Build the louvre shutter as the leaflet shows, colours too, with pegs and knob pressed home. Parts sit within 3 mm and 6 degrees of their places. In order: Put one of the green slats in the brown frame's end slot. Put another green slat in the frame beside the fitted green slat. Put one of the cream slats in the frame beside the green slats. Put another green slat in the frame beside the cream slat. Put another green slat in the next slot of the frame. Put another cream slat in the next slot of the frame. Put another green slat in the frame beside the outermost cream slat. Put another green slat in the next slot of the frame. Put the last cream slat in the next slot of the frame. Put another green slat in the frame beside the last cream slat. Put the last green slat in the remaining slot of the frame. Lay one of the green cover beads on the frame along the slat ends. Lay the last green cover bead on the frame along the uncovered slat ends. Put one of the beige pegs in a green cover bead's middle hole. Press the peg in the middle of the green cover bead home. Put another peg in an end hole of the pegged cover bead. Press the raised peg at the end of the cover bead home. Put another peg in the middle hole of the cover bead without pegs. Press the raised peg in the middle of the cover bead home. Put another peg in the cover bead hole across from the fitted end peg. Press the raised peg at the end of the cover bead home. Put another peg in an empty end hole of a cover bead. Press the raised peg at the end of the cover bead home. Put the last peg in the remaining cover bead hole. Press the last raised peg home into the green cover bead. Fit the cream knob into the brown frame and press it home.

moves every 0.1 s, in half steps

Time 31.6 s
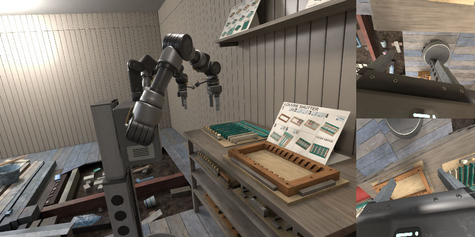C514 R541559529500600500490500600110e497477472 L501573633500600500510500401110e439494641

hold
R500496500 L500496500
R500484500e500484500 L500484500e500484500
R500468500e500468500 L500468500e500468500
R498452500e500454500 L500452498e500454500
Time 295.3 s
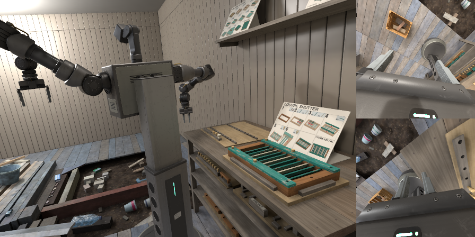C514 R504615676500600500600500495032e551513657 L299527526500600500580500559110e323448469

B500499496
B500499487
B500499478
L502498502 B500499469
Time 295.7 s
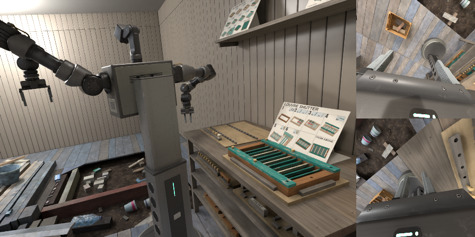C514 R507615675500600500600500492032e555513654 L298527530500600500582500558110e321447474

R502500498 B500499461
B500499453
R502500500 B500499447
R502500500 L500500502 B500499440
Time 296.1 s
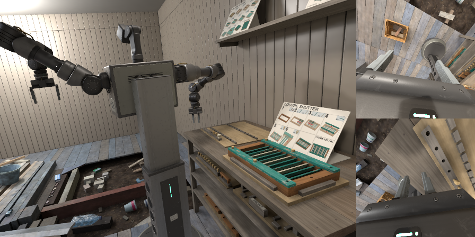C514 R526615665500600500598500478032e570513639 L299527552500600500589500546110e314447491

B500499434
R502500498 B500499429
B499499423
B499499421
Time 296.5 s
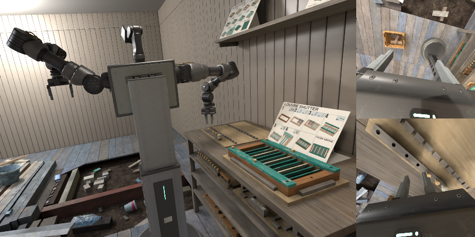C514 R552615646500600500591500459032e589513611 L306527582500600500596500527110e308447520

B499499417
R502500498 L502500500 B499499415
B499499415
B500499414
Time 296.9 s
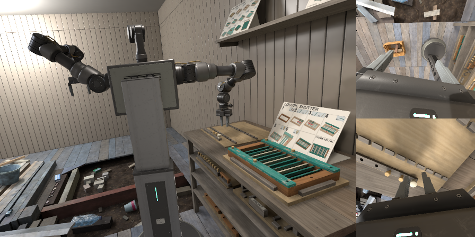C514 R576615617500600500578500438032e604513574 L322527615500600500600500502110e309447554

B499499414
B499499418
B499499420
B499499421
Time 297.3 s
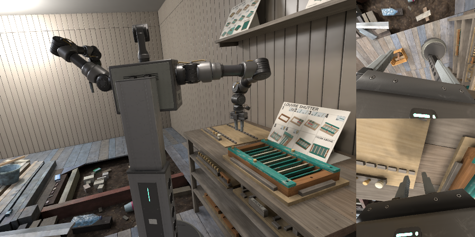C514 R593615584500600500561500421032e609513535 L346527643500600500598500478110e318447587

B499499426
R500500502 B499499431
L498500500 B499499437
B499498443
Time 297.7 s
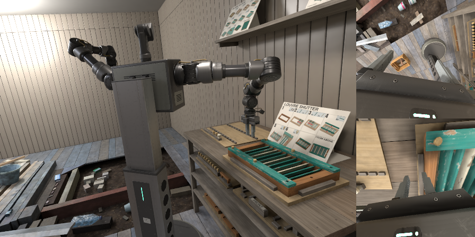C514 R600615553500600500543500410032e606513502 L370527661500600500591500459110e332447612

B499498450
L498498498 B499498459
R498498502 B499498466
B499498474
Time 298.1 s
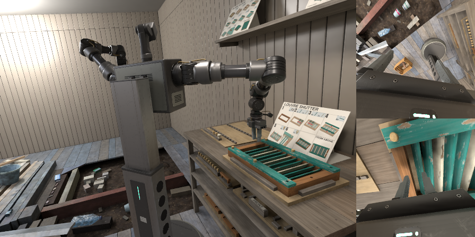C514 R601615534500600500531500405032e601513482 L387526670500600500585500447110e343447626

L498502500 B499498483
R500500504 L496502500 B499498491
hold
hold
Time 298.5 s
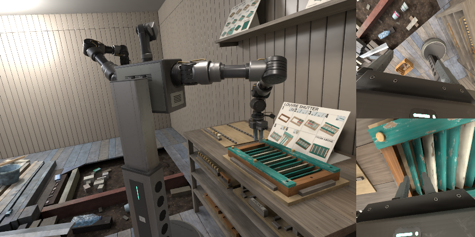C514 R601615529500600500528500404032e599513478 L391527672500600500583500444110e345447630

hold
R500500498
hold
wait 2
R492500521 B500500500
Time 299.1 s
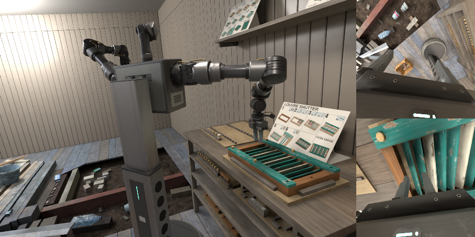C514 R601615529500600500528500404032e599513478 L391527672500600500583500445110e345447629

R483500549
R474500582
R468500603
R460498617
